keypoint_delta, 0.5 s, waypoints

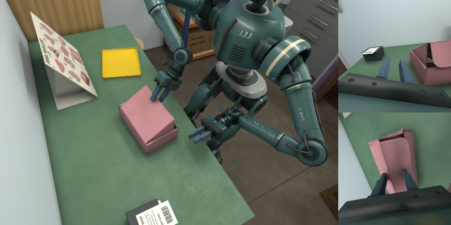R -1 685 607, -44 84 -31, 70 54 47, 42. L 147 706 430, -85 5 -52, -47 36 81, 25. Base. Camera 823, 6 79 61, 100 -7 0

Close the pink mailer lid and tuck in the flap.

R499501500503502502497497498 L477468472503543527480543536
